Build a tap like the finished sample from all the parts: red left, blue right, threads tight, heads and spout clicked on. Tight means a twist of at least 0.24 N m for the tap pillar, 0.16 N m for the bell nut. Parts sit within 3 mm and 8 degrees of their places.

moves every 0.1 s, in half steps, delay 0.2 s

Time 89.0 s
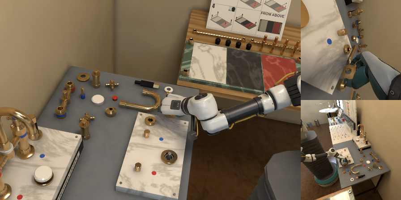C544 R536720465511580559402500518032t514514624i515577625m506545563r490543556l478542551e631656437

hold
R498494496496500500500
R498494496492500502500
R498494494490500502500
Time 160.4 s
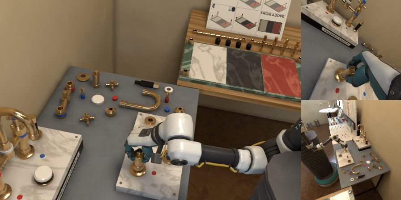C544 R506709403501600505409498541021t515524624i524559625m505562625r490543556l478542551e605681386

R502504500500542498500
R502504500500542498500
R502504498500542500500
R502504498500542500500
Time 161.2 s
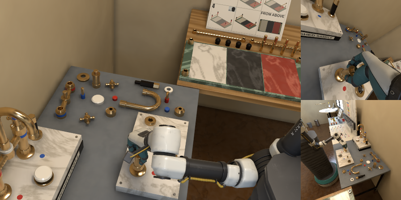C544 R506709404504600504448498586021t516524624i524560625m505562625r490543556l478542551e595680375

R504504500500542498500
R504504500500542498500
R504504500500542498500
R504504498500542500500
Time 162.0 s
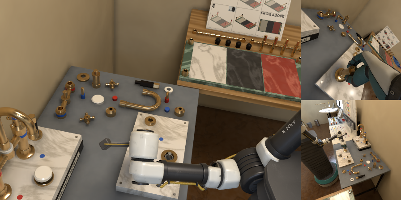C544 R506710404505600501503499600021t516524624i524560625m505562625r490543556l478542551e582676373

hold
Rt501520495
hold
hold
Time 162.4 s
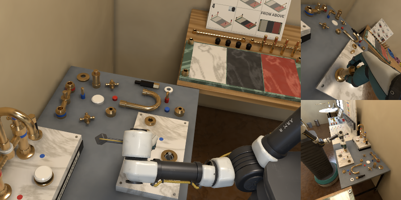C544 R506710405505600500514499599021t516524624i524559625m505561625r490543556l478542551e579675373

Rt500510498i499495499m501495498
R504500498t501500500i500500501m500499500
R506498494500488506500t500498500i500502500m500502500
R508498490498476510500t500496500i500504500m499504500
R508496490498462510500t499491500i500513499m500513500r500499502l500499501
R506496494498448504500t499490500i500518499m500518500r500498506l501498505
R504496496500426502500t499495500i500518499m501514500r500499504l500499504
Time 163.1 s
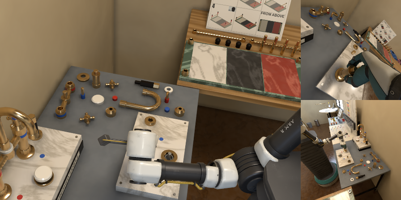C544 R506710404502600500507500600027t516522624i524563626m505564625r490543556l478542551e583676373

R502496498500406500500i499508500m501505500r500497504l501498504
R500496498500396502500t500502500i499500500r500498504l500499504
R500496500500392502500r500499505l501499504
R500498500500392502500t500501500m500499500
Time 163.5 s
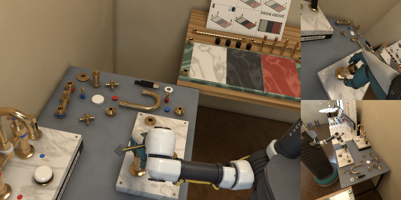C544 R507709403501600499469501595052t515514624i524581625m506580625r490542561l478540555e595680375

R500498498500390502500
R500498498500390502500l500500501
R500496498500390500500
R500496498498392500500
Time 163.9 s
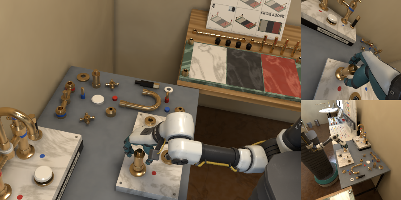C544 R507710403501600500409501542049t515515624i523579625m506579625r490540566l479539559e607681390

R500496498498392500500
R500496498498392500500
R500496498498392500500
R500496498498390498500
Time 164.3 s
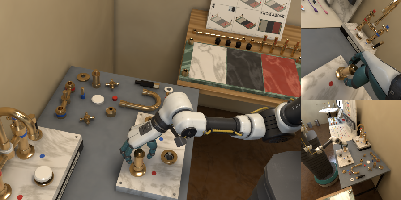C544 R508710404501600501405501469049t515515624i523579625m506579625r490540566l479539559e608673416

R500496498498390498500
R498494498498390498500
R498496498498396500500
R500494496498410500500
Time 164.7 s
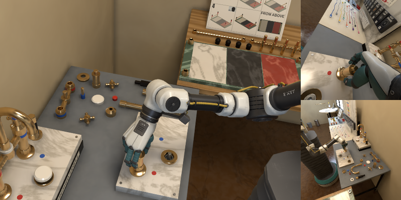C544 R508710404500600502452502412049t515515624i523579625m506579625r490540566l479539559e596666426

R502496496498432498500
R502494498500462498500
R502496498500486498500
R502496500
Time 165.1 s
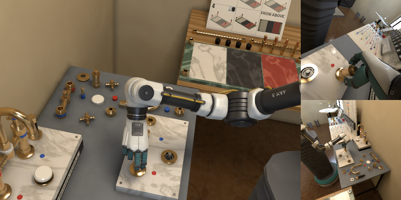C544 R507710404499600500510500401049t515515624i523579625m506579625r490540566l479539559e580665418

hold
hold
Rt500505500i500496500m500495500
hold
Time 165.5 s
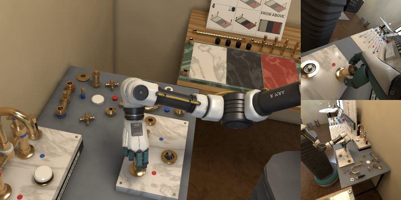C544 R507710404500600500517500401049t515515624i523579625m506579625r490540566l479539559e577665417

Ri500496500m500495500
Rt500504500i500496500m500495500
Rt500504500i500496500m500495500
Rt500504500i500496500m500495500
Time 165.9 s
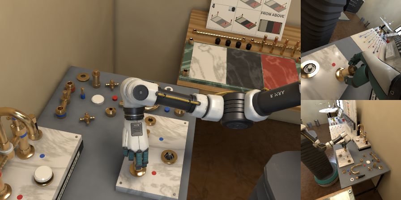C544 R507710404500600500517500401040t515520624i523575625m506574625r490540566l479539559e577665417

Rt500504500i500496500m500495500
Rt500504500i500496500m500495500
Rt500500499i500496500m500495500
Rt500499500i500496501m500495500
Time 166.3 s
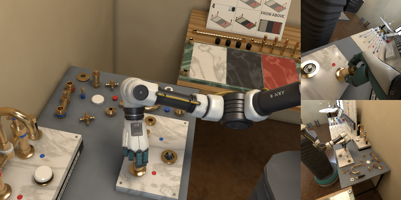C544 R507710404500600500517500401031t515523625i523570625m506568625r490540566l479539559e577665417

Rm500499500
Ri500496500
Ri500493500
hold
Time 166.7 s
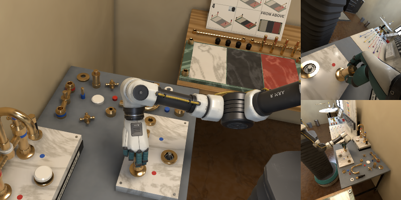C544 R507709404500600500517500401027t515523625i523566626m506564626r490540566l479539559e577665417

Rt500505499i500498499m500498499
Rt501512498i499496498m500495498r500500498l500501498
Rt501519496i499492497m500491497r500500497l501500497
Ri499491497
Rt501513496i499492497m500493497r500500497l501501497
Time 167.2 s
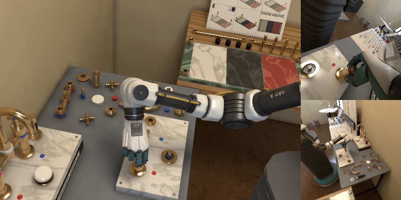C544 R507710404500600500516500401024t515524624i524563626m506564625r490540565l479539559e577665417

R502498498500502500500r500500497l501500497
R502498500500508500500t501513497
R502498500500518500500r500500497l500500498
R502498500500528500500
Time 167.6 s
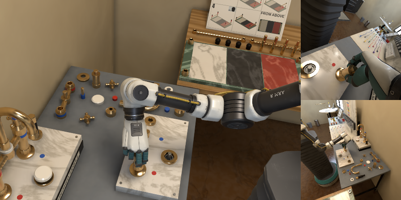C544 R507710404500600500516500401023t515525624i524563625m507563625r490540562l479540555e578665417

R500498500500544500500t502516496m499492497r500501497l500501498
R502498500500560500500t503517495i498491497m499491496
R502498500500572500500t503519495i498490497m499490496r500501498
R504498500500576500500l500501499
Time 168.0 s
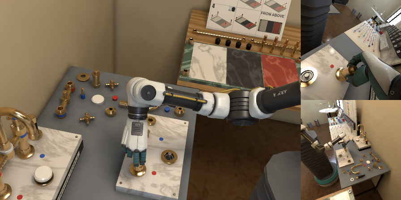C544 R507710404500600500492500400023t514526624i524563625m506563625r490541558l479540553e582665420

R504498500500578500500r500501499
R504496500502578500500
R504496498502578500500
R504498498500578500500m500489495r499501499l500501499
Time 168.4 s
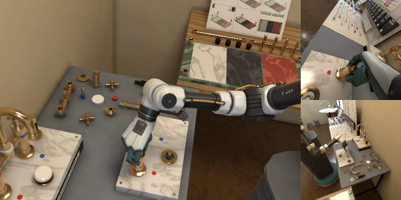C544 R507710404501600500450500414022t514526624i524563625m506564625r490541557l479541551e596665427

R504496500500578502500
R504496498502578500500
R504496498502578500500
R504498498502578500500
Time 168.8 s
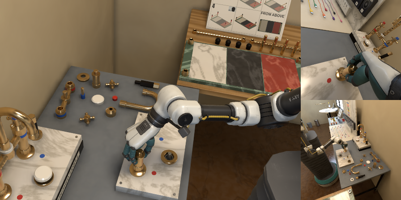C544 R507710404500600499410500456022t514527624i524564626m506564625r490542556l478542551e606670423

R504498498502578500500
R504498498502578498500
R504498498502578498500
R504498496502580498500
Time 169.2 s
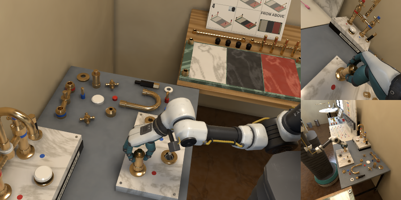C544 R507710403500600499400500501022t514527624i524564626m507564625r489542556l478542550e610677406

R504498496502578498500
R504498496500578498500
R504498496500578500500
R504498496502578500500
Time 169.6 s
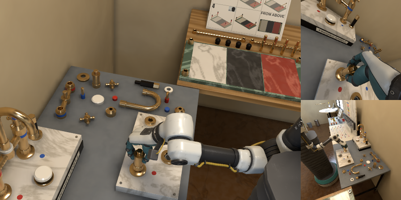C544 R507710403500600499418500557022t515527624i524564626m507564625r489542556l478542550e606681387

R504498496502578498500
R504498496500578498500
R504498496500578498500
R502496496500580498500
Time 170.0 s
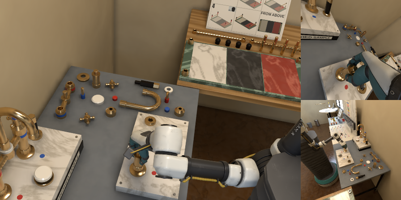C544 R507710404499600500452500588022t515527624i524564626m507564625r489542556l478542550e597680376

R502496496500572498500
R502496496500556498500
R504496496500536498500
hold
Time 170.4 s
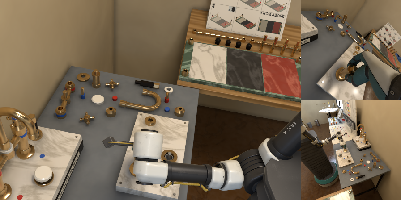C544 R507710404499600500507500600022t515527624i524564626m507564625r489542556l478542550e585677372

hold
R504496496500500500500
hold
hold
Rt501509498i499494498m500494498
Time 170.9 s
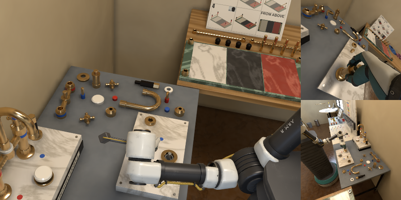C544 R507710404500600500518500598022t515527624i524564626m507564625r489542556l478542550e581676372

Rt499500500i500499500m500499500
Rt500498500i500502500m500502500
Rt500496500i500504500m500504500
Rt500490500i500512500m500511500r500499502l500499501
R502496496t500489500i500515499m500514500r501497503l501498505
Rt500493500i499511499m500510500r500498506l500498504
Ri499504500m500504500r500499504l501498506
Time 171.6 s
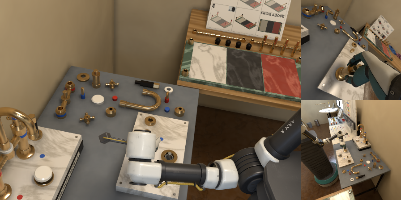C544 R507710403500600500518500598029t515524624i524567626m507567625r489542556l478542550e582676372

Rl500499504
Ri500499500r500500502l501499504
R500498498500494500500i500499500r500500502
R502498498500484500500
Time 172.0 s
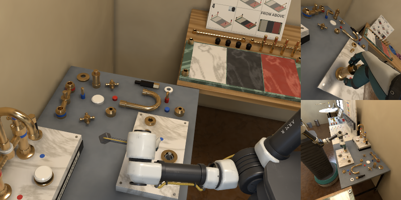C544 R507710403500600500518500598049t515515624i524580625m507579625r490540562l479539556e582676372

R502498498500468500500r500500502
R500496498500456500500r500500502
R500496498500438500500r500500502
R502496498500416500500
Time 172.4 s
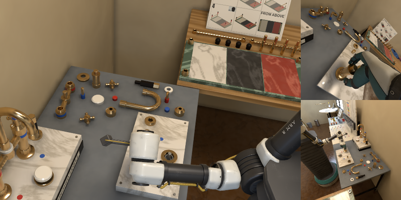C544 R507710403500600500507500600049t515515624i524579625m507579625r490540564l479539559e584677372

R502498500500398502500
R502498500500390502500
R502496500500388502500
R500496500500390502500
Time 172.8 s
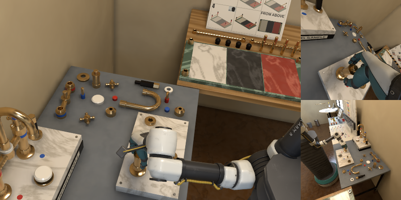C544 R507710403501600499464501593049t515515624i524579626m507579625r490540566l479539559e596680375

R500498498500390502500
R500498498498390500500
R500498498498390500500
R500496498498390500500
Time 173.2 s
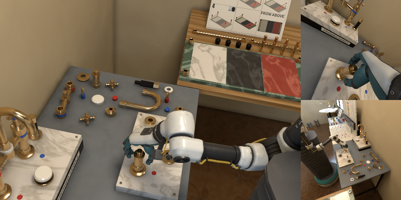C544 R507710403501600500410500543049t515515624i524579626m507579625r490540566l479539559e607681392

R500496498498390500500
R500496498498390500500
R500496500498390500500
R500496500498390500500
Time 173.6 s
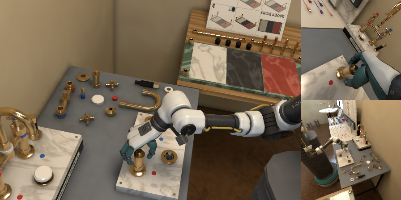C544 R508710403501600501408501461049t515515624i524579626m507579625r490540566l479539559e607672418

R498494500498390498500
R498494498498390498500
R498492498498400498500
R500494498498420498500
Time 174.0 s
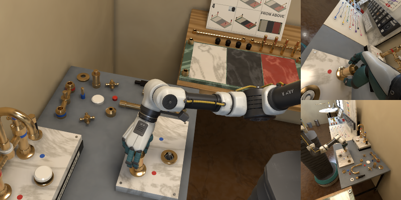C544 R508710404500600502459501409049t515515624i524579626m507579625r490540566l479539559e594666426

R502494498498448498500
R502494498500474498500
hold
hold
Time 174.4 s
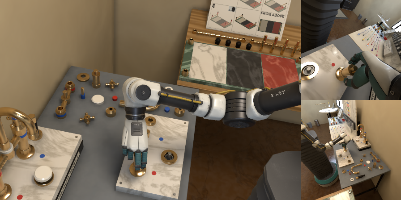C544 R507710404499600500513500401049t515515624i524579626m507579625r490540566l479539559e578665418

hold
Rt500505500i500495500m500495500
hold
Rt500505500i500495500m500495500
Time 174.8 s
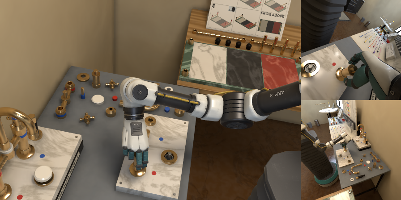C544 R507710404500600500517500401049t515515624i524579626m507579625r490540566l479539559e577665417

Rt500504500i500495500m500495500
Rt500504500i500495500m500495500
Rt500504500i500494500m500495500
Rt500504500i500494500m500495500
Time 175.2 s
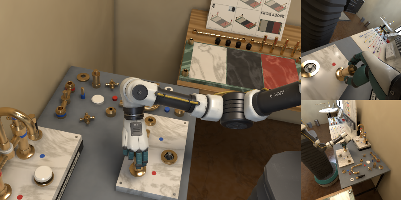C544 R507710404500600500517500401036t515521624i524572626m507572625r490540566l479539559e577665417

Rt500504500i500494500m500495500
Rt499504500i500494500m500495500
Rt499505500i500499500m500495500
R502498500t500506499i500496499m499497499
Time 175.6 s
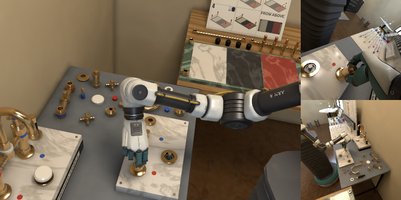C544 R507709404500600500517500401026t515525625i524565626m507566626r490540566l479539559e577665417

Rt501516496i499491497m499493497r500501498l500501498
Rt502525491i498487495m499489494r500500497l500500497
Rt502519494i498489497m500491496l501500497
Rt502520494i498488497m500489496r500500497l501500497
Rr500500497
Rl500500498
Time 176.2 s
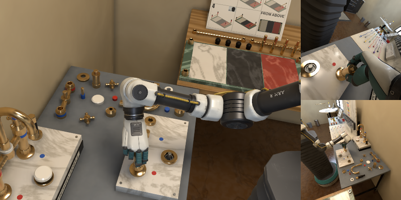C544 R507710404500600500517500401022t515527624i524564625m506565625r490540563l479539556e577665417

Ri498488496r500501497l500500498
hold
hold
R502498498500506500500t503520494r500501498l500501498
R502500498500514500500
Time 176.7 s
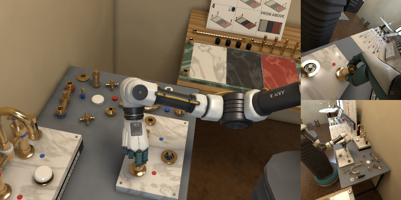C544 R507710404500600500517500401022t515527624i524564626m506564625r490541559l479539553e577665417

R502500498500524500500
R502500498500534500500t503522493i498488496r500501498l500501499
R502500498500552500500t503525492i498486496m499488495
R504500498500568500500t504527490i497485495m499486494
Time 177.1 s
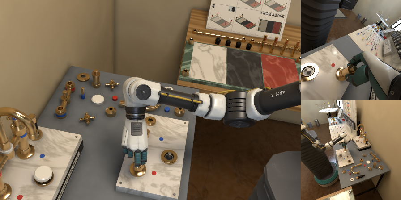C544 R507710404500600500506500400022t515527624i524563626m506564625r490542557l479540552e579665418

R504500498500576500500t504529490i497484495r499501499l500501500
R502500498500578500500
R502500498500578500500
R502500498502578500500
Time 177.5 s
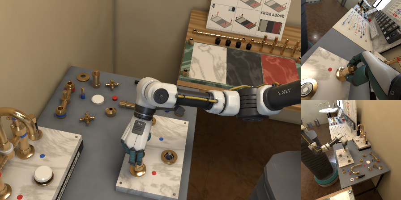C544 R507710404501600500462500408022t515527624i524563626m506564625r490543556l478541551e591665425

R502500498502578500500
R502500498500578500500
R504500498500578502500
R504500498502578500500
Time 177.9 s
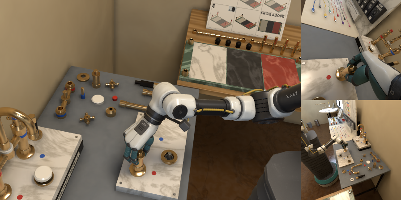C544 R507710404501600500420501439021t515527624i524563626m506564625r489543556l478542551e602668425

R502500498502578500500
R502500498502580500500
R502500498502578500500
R502500498500580498500
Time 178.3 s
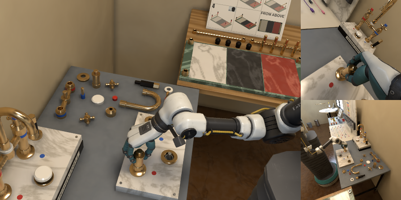C544 R507710404500600499401500488021t515527624i524564626m506564625r489543556l478542551e609675413

R502500498500578498500
R502500496502578498500
R502500496502578498500
R502500496502578498500
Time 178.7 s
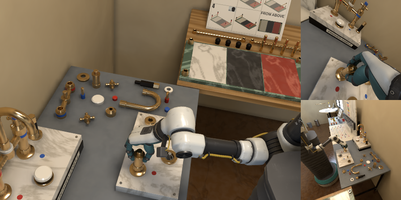C544 R507710403500600499408500540021t515527624i524564626m506564625r489543556l478542551e608680394

R502500496500580500500
R502500496500578500500
R502500496500578498500
R502500496500578498500
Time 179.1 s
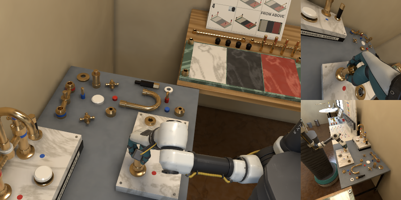C544 R507710403500600499436500576021t515527624i524564626m506564625r489543556l478542551e601681379

R504500496500580498500
R504500496500576498500t505528490i497483494
R502500496500564498500
R502498496500548498500
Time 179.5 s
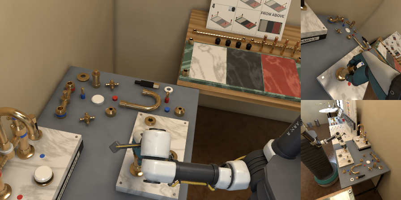C544 R507710404499600499489501599021t515527624i524564626m506564625r489543556l478542551e590679373

R502498496500526498500
hold
R502498496500502500500
hold
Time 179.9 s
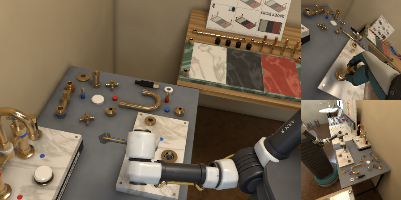C544 R507710404500600500517500599021t516527624i524564626m506564625r489543556l478542551e582676372

hold
Rt502522493i498487495m500490496
R502500498t501507498i499495499m500496499
Rt500499500i500501500m500501500
Rt500497500i500503500m500503500
Rt500495500i500505500m500505500
Rt500486500i500516499m500515500r500498504l500498504
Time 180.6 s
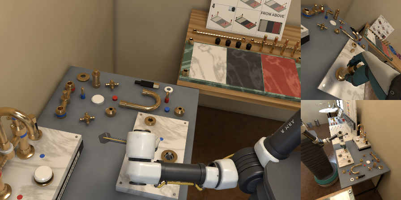C544 R507710404500600500518500598024t516526624i524565626m506564626r489543556l478542551e581676372

Rt499489500i499515499m500513500r500499504l500499503
Rt499494500i499509499m500508500r500498507l501498506
R502496498i500501500l501500503
Ri500498500r500500504l500500503
